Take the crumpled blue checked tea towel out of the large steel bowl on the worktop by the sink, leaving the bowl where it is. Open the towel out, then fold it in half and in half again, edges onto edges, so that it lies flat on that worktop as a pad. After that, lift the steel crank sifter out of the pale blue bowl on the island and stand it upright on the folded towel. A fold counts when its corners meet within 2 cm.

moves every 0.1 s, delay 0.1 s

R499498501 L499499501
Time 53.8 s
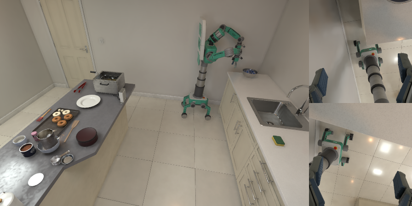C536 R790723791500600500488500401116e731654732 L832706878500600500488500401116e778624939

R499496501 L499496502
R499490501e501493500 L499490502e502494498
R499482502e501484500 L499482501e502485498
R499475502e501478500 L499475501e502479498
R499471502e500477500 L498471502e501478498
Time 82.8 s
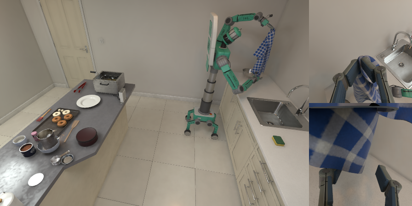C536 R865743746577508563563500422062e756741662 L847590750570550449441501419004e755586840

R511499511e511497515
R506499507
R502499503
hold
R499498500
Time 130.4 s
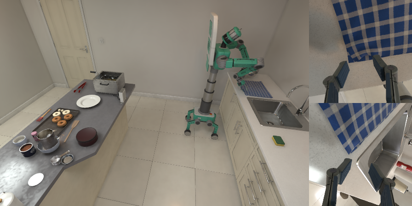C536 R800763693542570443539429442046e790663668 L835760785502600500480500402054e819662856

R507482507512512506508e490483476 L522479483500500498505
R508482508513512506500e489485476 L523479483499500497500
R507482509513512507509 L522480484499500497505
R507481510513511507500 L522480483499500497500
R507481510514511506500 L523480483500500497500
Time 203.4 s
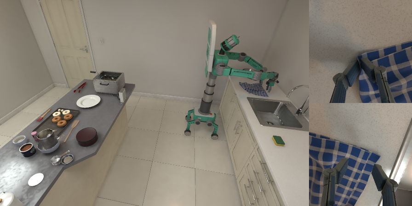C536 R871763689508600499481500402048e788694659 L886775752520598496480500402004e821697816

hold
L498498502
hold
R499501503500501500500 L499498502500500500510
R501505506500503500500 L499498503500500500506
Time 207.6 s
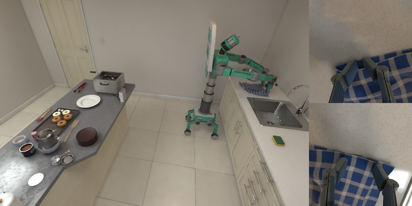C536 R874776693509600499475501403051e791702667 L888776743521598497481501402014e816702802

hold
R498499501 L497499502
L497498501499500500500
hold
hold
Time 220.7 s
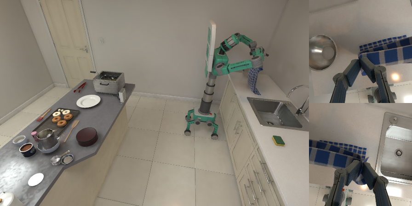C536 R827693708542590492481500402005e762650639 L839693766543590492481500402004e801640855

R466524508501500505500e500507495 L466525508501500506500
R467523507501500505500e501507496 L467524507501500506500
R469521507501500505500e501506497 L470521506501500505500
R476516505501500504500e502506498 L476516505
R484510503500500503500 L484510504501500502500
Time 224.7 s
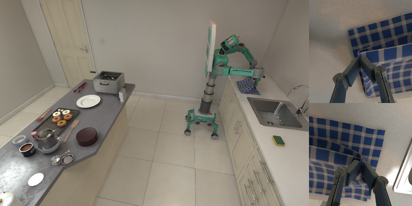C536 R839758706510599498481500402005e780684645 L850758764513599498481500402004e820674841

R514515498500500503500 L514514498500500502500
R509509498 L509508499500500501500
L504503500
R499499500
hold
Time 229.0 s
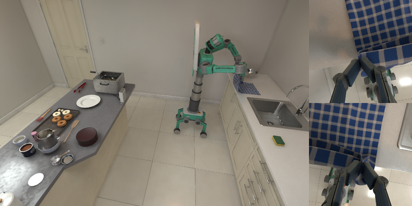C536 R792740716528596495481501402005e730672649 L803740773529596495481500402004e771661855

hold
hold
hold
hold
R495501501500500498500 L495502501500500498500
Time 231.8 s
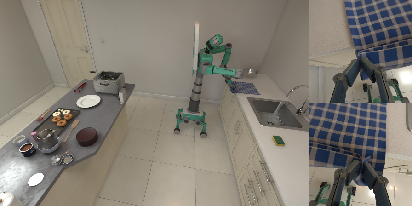C536 R769766720561579488481500402005e734686650 L781766777560579488481500402004e776673846

R491498502 L495499502
R489498502 L495499502
R489499502 L495499501
R489499502 L495499501
R490499502 L496498501
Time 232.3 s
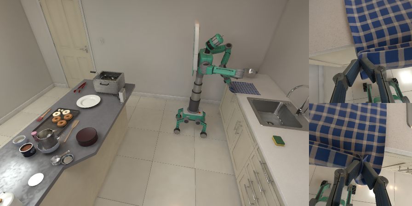C536 R765766720561579488481500402005e735687651 L779766778560579488481500402004e776673846

R492499502 L497498501
R494499502e500505499 L497499501
L498499501
hold
hold
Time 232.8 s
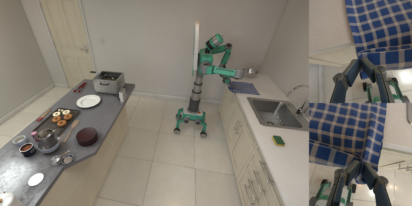C536 R762766721561579488481500402005e735688651 L778766778560579488481500402004e776673846

hold
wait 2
R495499501
R491500502
R489500503 L498499501
R490500503
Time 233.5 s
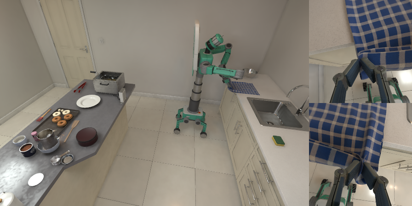C536 R760766721561579488481500402005e736689652 L778766778560579488481500402004e776673846

L498498501
R497499501
R498499500
L499499501
hold
hold
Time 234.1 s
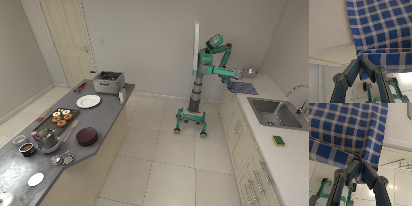C536 R758766722561579488481500402005e736689652 L778766778560579488481500402004e776673846

hold
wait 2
R502495500500500501500 L501495501
R506490499500500502500 L503491500501500501500
R512484498500500504500 L505485499501500504500
R516480496501500505500 L507481499501500505500
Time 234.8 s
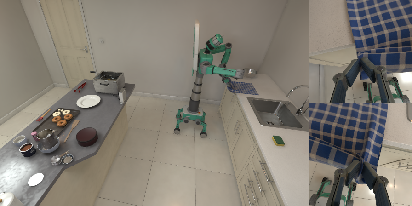C536 R761763721558580488481500402005e735686651 L779763778558581489480500402004e775670847

R519477496502500506500 L509478499501499506500
R519475496501500507500 L510477499502499506500
R520474496501500507500 L510475498501500506500e493485513
R520475496501500507500 L511475498501500507500e494488513
R521475497502500507500e493489495 L513476498501500507500
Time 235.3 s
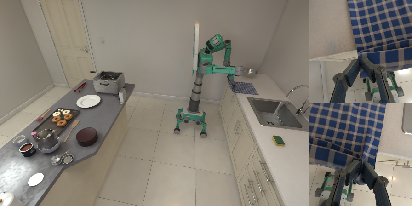C536 R772751719548587490481500402005e730675647 L785751777549587491481500402004e771661854

R522474496502500507500e495491498 L516475497502500507500
R522475495501500508500e497491500 L519475496502500508500
R522474496501500508500e499491502 L521474496502500509500
R521475497502500508500 L521476497501500509500
R519477497502500507500 L520478497501500507500
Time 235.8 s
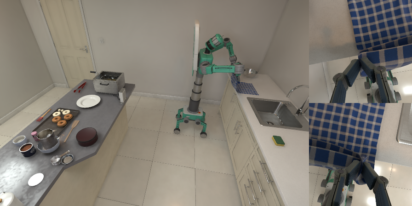C536 R784739717534594493481500402005e728670647 L795739775535594494481500402004e769657857

R515482497501500505500 L515482497501500505500
R509488498500500504500 L509487498501500504500
R503493499 L503493500
hold
hold
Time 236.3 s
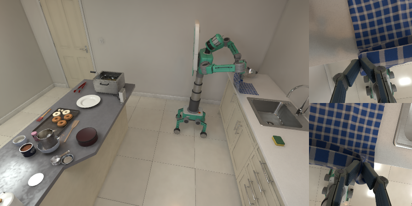C536 R789733716528596494481500402005e728668648 L800734774529596495481500402004e769656856

hold
hold
hold
B505500500
R499499501 B517500500
B533500500
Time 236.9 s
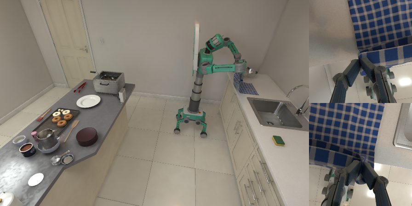C536 R790733715529595494481500402005e731668648 L802733773529595494481500402004e771656856

B546500500
B553500499
B555500499
B551501500
B540501500
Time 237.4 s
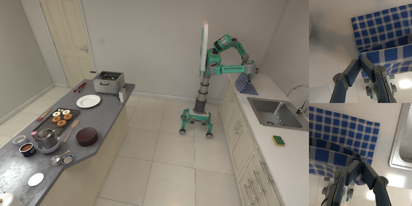C536 R818734710528596494481500402005e757668643 L829734768529596495481500402004e797656851

B525500500
hold
hold
hold
hold
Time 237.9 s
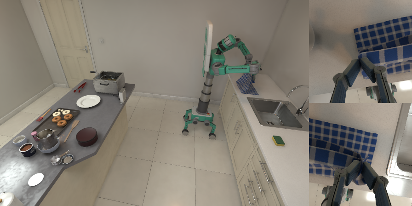C536 R823733709529596494481500402005e763668641 L834733767529595494481500402004e803656849

hold
hold
hold
hold
hold
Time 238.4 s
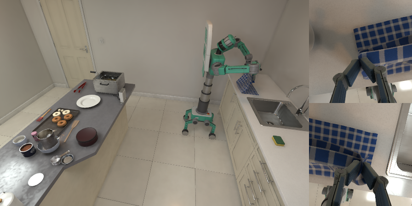C536 R823734709529596494481500402005e763668642 L835733767529596495481500402004e803656849

hold
hold
hold
hold
R502503500500500501500 L502503500500500501500
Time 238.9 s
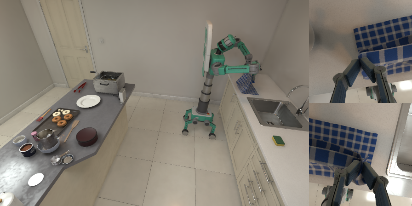C536 R823734709529596494481500402005e763668642 L835734767529596495481500402004e803656849

R507509499500500502500 L507509499500500502500
R513517498501500504500 L513517498501500504500
R518523497502500506500 L518523497501500505500
R520527496502500507500e514523510 L520528496501500506500e512527486
R520529496502500507500e514525511 L520530497501500506500e512530486
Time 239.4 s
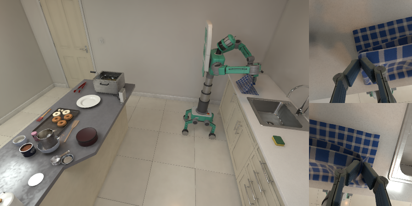C536 R831744707520598496481500402005e767674645 L842744765521598496481500402004e807664845

R517530497501500506500e514524512 L517530497501500505500e509527486
R514530497501500505500e512523513 L514530498501500505500e508526485
R512529498501500505500e511522513 L512529498501500504500e507526486
R510526498501500505500e510521513 L510526498501500504500e506525486
R507520498 L508519499
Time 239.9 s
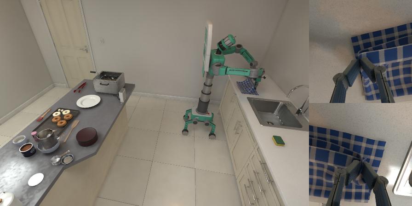C536 R839760706508600498480500402005e773685651 L851760764512599498481500402004e811677838

R504513499500500502500 L504513500500500501500
R501504500 L501505500
hold
hold
hold
hold
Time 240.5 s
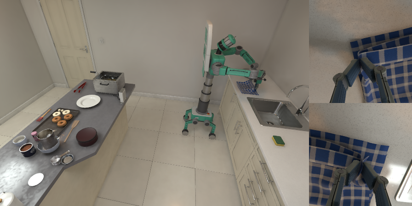C536 R841764706507600498480500402005e774688653 L852764763511599498481500402004e812679836

R500493500500500497500 L500493500499500498500
R502486500499500493500 L502485500498500494500
R504475499498500488500 L504475500498500489500
R505467499497500484500e492482491 L505467499497500485500e495479508
R507461498496500481500e491481490 L507461499496500482500e494477509
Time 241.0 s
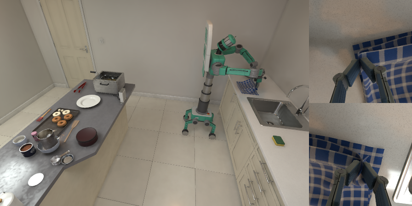C536 R843755705522597496481500402005e772681649 L854755763525597495481500402004e810672839

R508460498495500479500e491480491 L508460499496500481500e492475508
R509459499496500479500e491480493 L509460499496500480500e491475506
R509460498496500479500e491482494 L509459498496500480500e491478505
R510460497496500479500e492484495 L510459498496500480500e492481504
R511459497495500479500e493486496 L511459498496500480500e493483503
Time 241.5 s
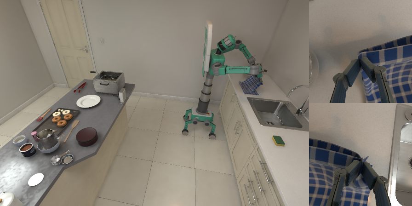C536 R848734704557582489481501402005e766671644 L859734762557581488480500402004e805658844

R513459498495500479500e495489498 L514459498496500480500e493486502
R516459497496500479500e496491499 L516459498496500480500e494489501
R517460497496500479500e497493500 L516460498496500479500e496492500
R516459497496500479500e498495500 L516459497496500479500e497494499
R515459497495500479500e499496501 L516460497496500479500
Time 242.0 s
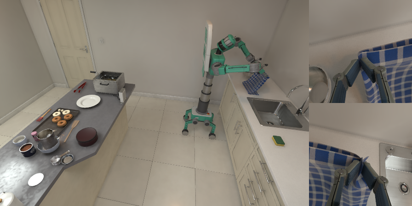C536 R856714702583554484481501402005e763665644 L868713760582554483480500402004e802652845

R516458497495500479500e500498501 L516459497496500479500
R516458497496500479500 L516459498495500479500
R516459497496500479500 L516459498495500479500
R517461497496500479500 L517460498496499478500
R517464498496500479500e505500507 L517463497496500479500
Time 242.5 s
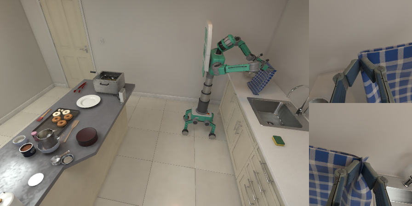C536 R866693700596519482481501402005e763663644 L877693759596518481481500402004e801650844

R515472499496500482500e502471525 L515470497496500482500
R513478500497500485500e497439550 L513477498497500486500e503504490
R511477499497500487500e493429572 L511480499497500487500e492484474
R511475497497501487500e494440589 L511478499497500486500e477463450
R513472494497502486500e498462596 L513474498497500484500e468461432
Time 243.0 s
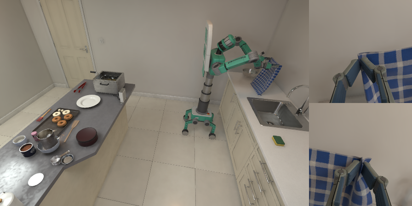C536 R874681700598489482482500402005e761638672 L885681757598490480480500402004e797644833

R515469493497502484500e504487584 L516470498496499483500e469475428
R517469494497501482500e511507563 L518469497496499482500e478495435
R516473496497501483500e515518541 L517471496497499483500e489508450
R512480498498501487500e514519523 L513478497497499487500e497513467
R507487499499501491500e511515511 L507486499498499492500e501512481
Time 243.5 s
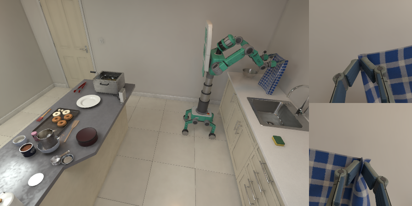C536 R882667697591461483481500402005e764637701 L894667755590461482480500402004e787639805

R501492499 L501492501e502508491
R498497500 L498495501
hold
hold
hold
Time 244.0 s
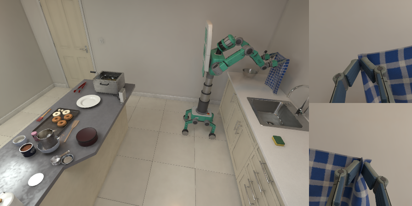C536 R883665697589458483481500402005e765638702 L895665755589458482481500402004e786640803

hold
hold
hold
hold
hold
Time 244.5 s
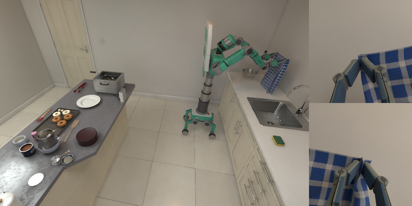C536 R883666697589458483481500402005e765639702 L895665755589458482481500402004e786640803

L498498501500500499500
hold
hold
hold
hold
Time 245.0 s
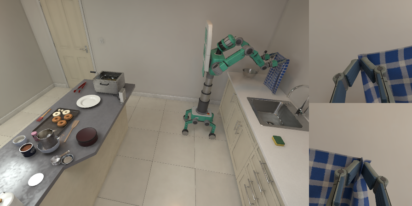C536 R883666697589458483481500402005e765639702 L895665755589458482481500402004e786640803

hold
hold
hold
hold
hold
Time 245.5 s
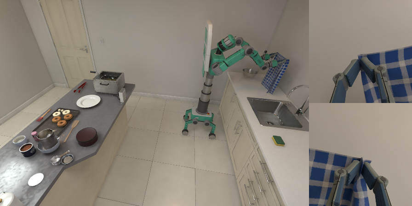C536 R883666697589458483481500402005e765639702 L895665755589458482481500402004e786640803

hold
hold
hold
hold
hold
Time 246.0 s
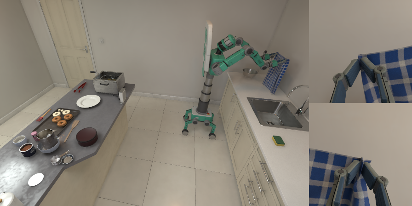C536 R883666697589458483481500402005e765639702 L895665755589458482481500402004e786640803

hold
hold
hold
hold
hold
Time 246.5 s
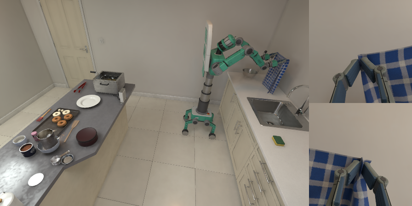C536 R883666697589458483481500402005e765639702 L895665755589458482481500402004e786640803

hold
hold
hold
hold
hold
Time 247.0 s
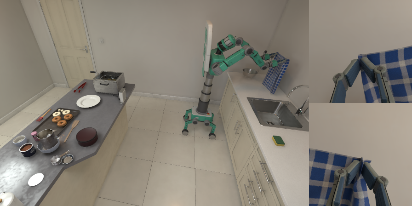C536 R883666697589458483481500402005e765639702 L895665755589458482481500402004e786640803

hold
hold
hold
hold
hold
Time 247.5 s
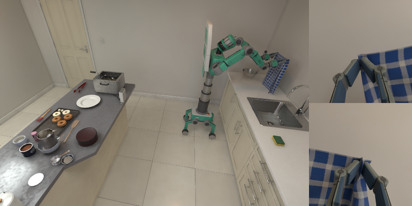C536 R883666697589458483481500402005e765639702 L895665755589458482481500402004e786640803

hold
hold
hold
hold
hold
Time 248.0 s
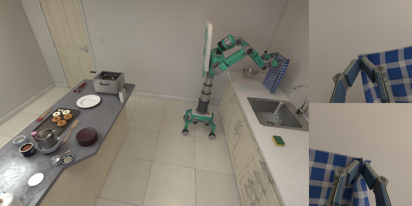C536 R883666697589458483481500402005e765639702 L895665755589458482481500402004e786640803

hold
R498497500500500503500 L499498501500500503500
R498496500501500506500e497495491 L498497501501500507500
R497495500502500511500e492488484 L497495502502500511500e497488513
R497495500503500516500e488484479 L496494501503500515500e497485520
R497493501504500519500e485483480 L496493501504500518500e493483519
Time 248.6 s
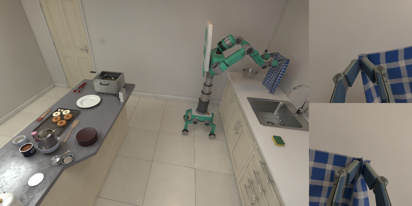C536 R883665697593469482481500402005e760633697 L895665755593469482481500402004e784634808

R497494501504499519500e485485480 L496493501504500519500e488484511
R497495501503496517500e488490476 L497495501503500517500
R497496500502493514500e492495470 L497496500502500513500
R499497499501492508500e497502467 L498497499502500508500
R500499499500491503500e502509461
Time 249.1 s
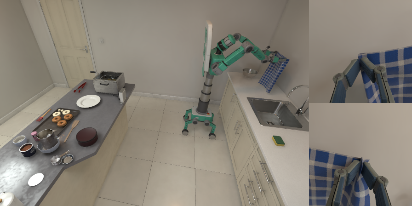C536 R882663697599498487487500401005e753627684 L894663755598497481481499402004e778627811

R500501501500491501500e507520450
R500503504500490501500e512539429 L500499501
R499501502500490500500e515560418 L499499501500500501500
R499496495500490499500e514572424 L499498500
R499494492500490498500e509564446
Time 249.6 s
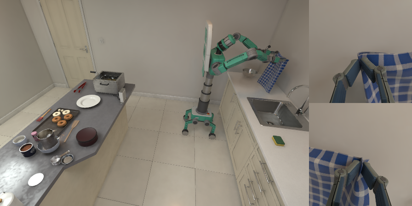C536 R883664699600501502502500400005e758647651 L894663756598500481481500402004e777627811

R499495493500490498500e505545467 L499498501
R499497499500488499500e502531480
R499498501500484499500e500526483
R500500501500481500500e500524486 L499499503
R500499499500481500500 L500499502
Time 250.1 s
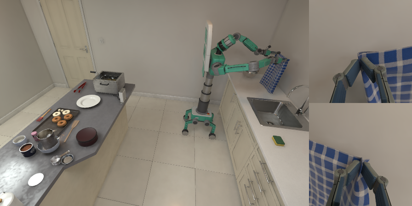C536 R883663696597500525525500403005e757663637 L894663755598500481481500402004e777627811

R499499500500482500500
R499498501500486499500
R499498502500491499500
R499499502500496500500
R498498502
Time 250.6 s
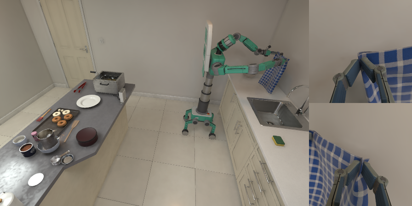C536 R883663695588500548548500412005e757666636 L894663755598500481481500402004e778627811

hold
hold
hold
hold
R499499502
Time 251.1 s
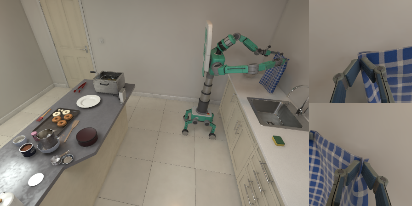C536 R883663695588500548548500412005e757665636 L894663755598500481481500402004e778627811

L499499503
hold
hold
hold
R498498502
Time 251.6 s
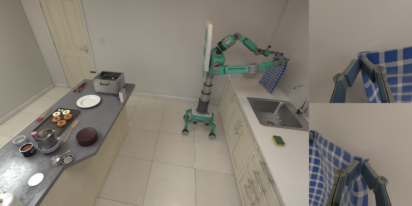C536 R883663695588500548548500412005e757665636 L894663755598500481481500402004e778627811

hold
hold
hold
hold
hold
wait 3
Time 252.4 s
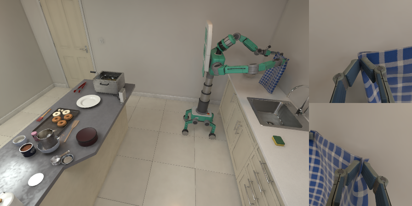C536 R883663695588500548548500412005e757665636 L894663755598500481481500402004e778627811

hold
R494501503 L494501503
R489505504 L488505504
R481510506 L480510505
R474514506e492525482 L475514506
R470517507e491534480 L471517506
R469519508500499500500e490536481 L469519507
